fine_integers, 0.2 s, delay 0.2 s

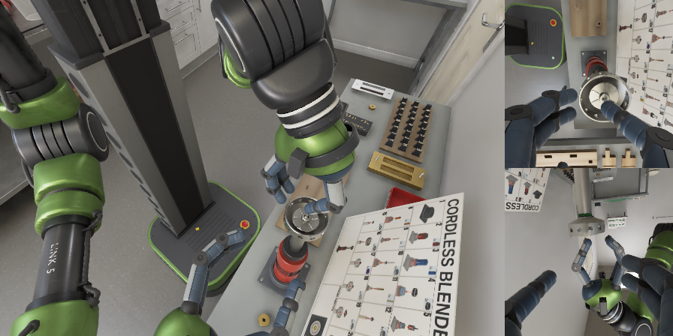R 474 -186 1121, 2 100 -1, -100 2 0, 72, tips 0 -45 146, 12 44 147, -12 44 147. L 455 -76 1116, 0 0 -100, 100 2 0, 26, tips 0 22 146, 12 -21 147, -12 -21 147. Base. Camera 521 -265 1434, -38 47 -79, 78 63 0
47383,-18633,112095,-12031,12215,11932,7205,0,-4531,14587,1151,4397,14681,-1152,4371,14670,45531,-7626,111610,-21986,-22395,22,2603,0,2214,14568,1151,-2100,14669,-1151,-2097,14680,0,0,0

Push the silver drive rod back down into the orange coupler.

47415,-18625,112079,-12030,12221,11933,7207,0,-4556,14587,1151,4374,14657,-1151,4334,14648,45308,-7664,111435,-21973,-22378,38,2618,0,2183,14563,1151,-2168,14664,-1152,-2154,14676,-15,3,-3
